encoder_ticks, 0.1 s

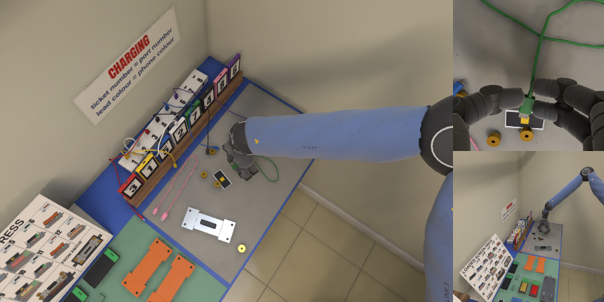R joints 3 128 -59 102 -30 27 -22, 315 -926 865, 1 0 -100, -47 88 0, 8, tips 0 -16 158, 15 13 159, -15 15 160. Torso joints 596. Base. Camera 427 -610 1880, -8 -35 -94, -98 19 1
2081,3509,1376,3214,1709,2361,1796,8,0,-16,158,15,13,159,-15,15,160,596,0,0,2048

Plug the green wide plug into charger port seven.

2080,3506,1376,3214,1710,2357,1796,0,0,-12,157,15,11,158,-15,12,158,596,0,0,2048
